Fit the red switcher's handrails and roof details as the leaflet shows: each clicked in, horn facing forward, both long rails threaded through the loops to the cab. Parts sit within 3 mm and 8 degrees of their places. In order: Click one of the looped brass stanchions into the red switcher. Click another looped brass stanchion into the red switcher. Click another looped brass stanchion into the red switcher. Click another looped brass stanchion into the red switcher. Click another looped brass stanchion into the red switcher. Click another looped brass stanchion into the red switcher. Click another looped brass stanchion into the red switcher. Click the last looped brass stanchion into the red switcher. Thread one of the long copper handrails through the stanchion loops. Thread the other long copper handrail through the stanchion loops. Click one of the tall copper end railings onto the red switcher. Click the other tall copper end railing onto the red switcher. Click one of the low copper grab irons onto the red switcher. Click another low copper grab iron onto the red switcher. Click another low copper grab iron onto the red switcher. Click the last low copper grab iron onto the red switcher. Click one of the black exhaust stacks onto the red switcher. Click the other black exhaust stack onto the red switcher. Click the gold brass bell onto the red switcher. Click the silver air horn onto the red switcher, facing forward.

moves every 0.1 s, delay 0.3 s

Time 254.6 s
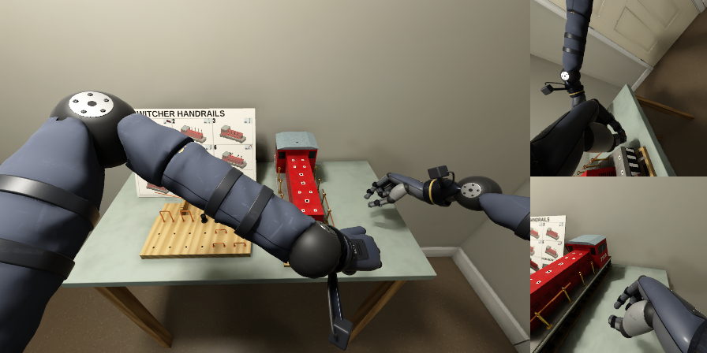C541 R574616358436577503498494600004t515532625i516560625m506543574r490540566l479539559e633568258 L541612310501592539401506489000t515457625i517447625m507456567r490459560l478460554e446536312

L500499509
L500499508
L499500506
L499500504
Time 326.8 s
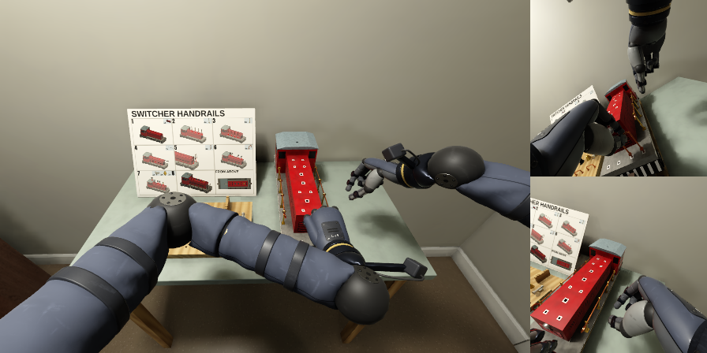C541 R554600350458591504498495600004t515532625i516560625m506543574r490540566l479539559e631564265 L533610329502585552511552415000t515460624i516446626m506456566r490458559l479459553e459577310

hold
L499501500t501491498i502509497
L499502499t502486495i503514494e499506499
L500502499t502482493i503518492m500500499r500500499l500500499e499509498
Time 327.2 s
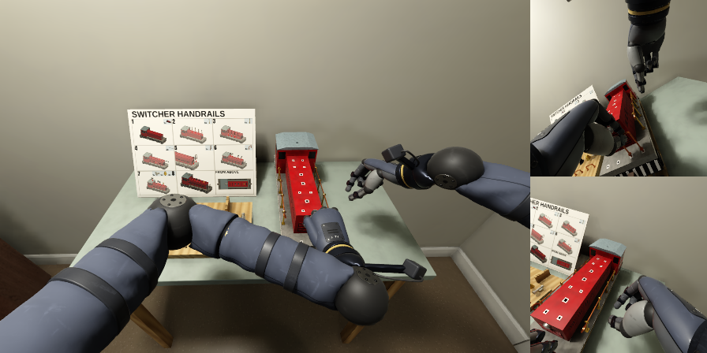C541 R554600350458590504498495600004t515532625i516560625m506543574r490540566l479539559e631564265 L533610329502585552511552415000t515460624i516446626m506456566r490458559l479459553e459578309

L500502500t502482492m500500498r500499498e499508498
Lt502482493i501518492l500499498e499506498
L500502500t503487495i499513494m500500498r499499498
Le499506498
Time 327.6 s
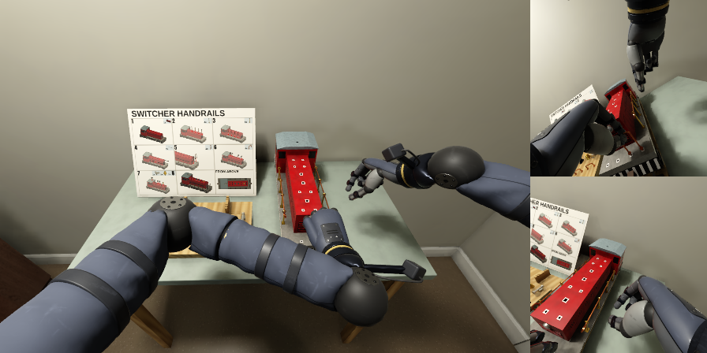C541 R554600350458590504498495600004t515532625i516560625m506543574r490540566l479539559e631564265 L533610329502585552511552415000t515455623i520451624m506456565r490458558l479459553e459580309

L500502499t506490496
Le499507498
L500502500e498509497
Le498509497
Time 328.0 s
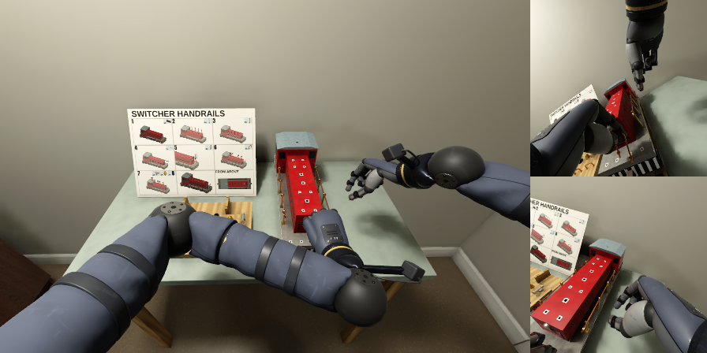C541 R554600350458590504498495600004t515532625i516560625m506543574r490540566l479539559e631564265 L533611329502585552511552415000t511451621i520455623m506455563r490457556l478458551e459583308

L499501500i499509496
Le499505499
hold
Li498507496
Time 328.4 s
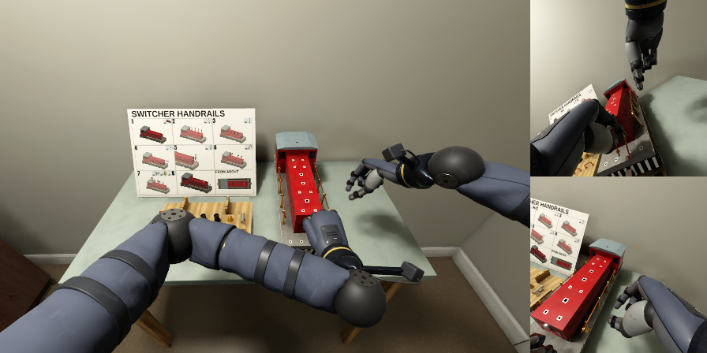C541 R554600350458590504498495600004t515532625i516560625m506543574r490540566l479539559e631564265 L533612329502585552511552415000t511450621i520456623m506455563r489457556l478458551e458586307

Lm500499499
hold
Li498506497
hold
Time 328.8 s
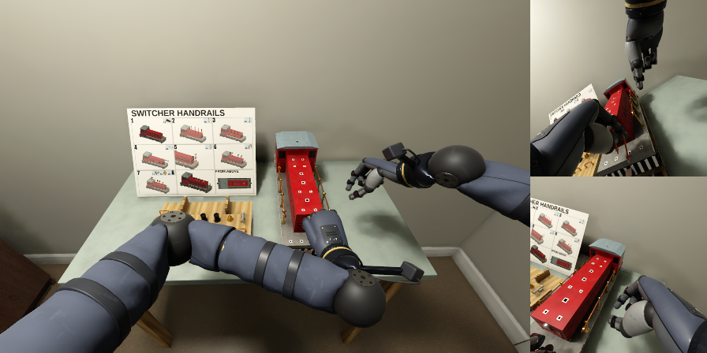C541 R554600350458590504498495600004t515532625i516560625m506543574r490540566l479539559e631564265 L533612329502585552511552415000t512449621i521458622m506455563r489457556l478458551e458586307

hold
L505495496500502499500t509494498i502508496e501537482
L502491496500501500500e501565463
L494491497500499501500e502546470
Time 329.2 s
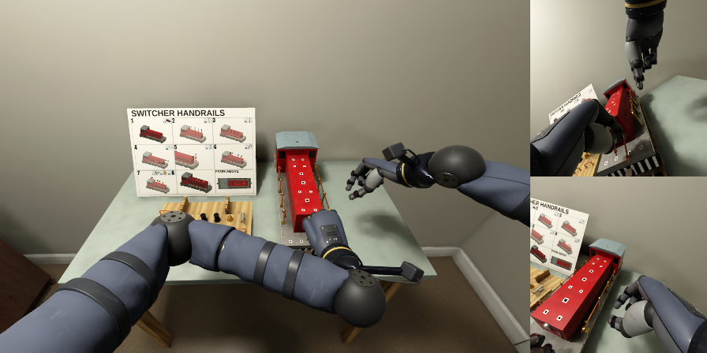C541 R554600350458590504498495600004t515532625i516560625m506543574r490540566l479539559e631564265 L533612329502585552511552415000t508448620i518457622m506454562r489457556l478458551e458586307

L493490497i501506497e501515488
L491491498501499500500t508494498e498509494
L487494498e493513492
L481497499501499499500e488514491
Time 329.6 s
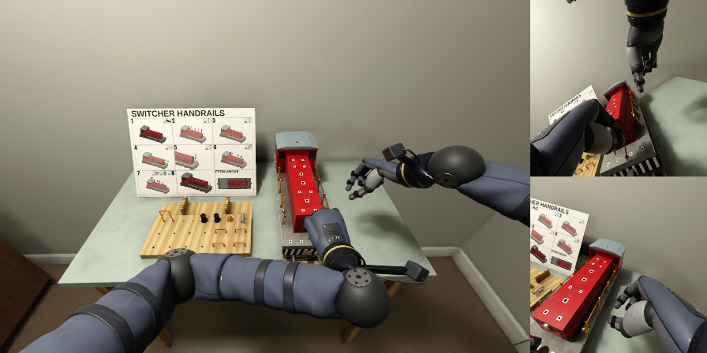C541 R554600350458590504498495600004t515532625i516560625m506543574r490540566l479539559e631564266 L533608328502585552510551415000t509448619i518458621m506454562r489457556l478458551e458604297

L478498499501498499500e485513492
L476499499e484512493
L475499500500498499500e482511493
L475499499e481513490
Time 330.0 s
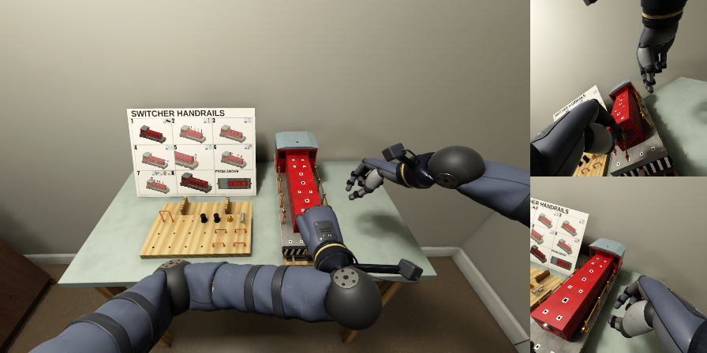C541 R554600350458590504498495600004t515532625i516560625m506543574r490540566l479539559e630564265 L526606327502585553512552415000t510448619i518458621m506454562r489457556l478458551e454610293

L474498499501499499500e482515486
L472498499501498499500e482518482
L470499499e482518479
L470500501501498499500e479513483
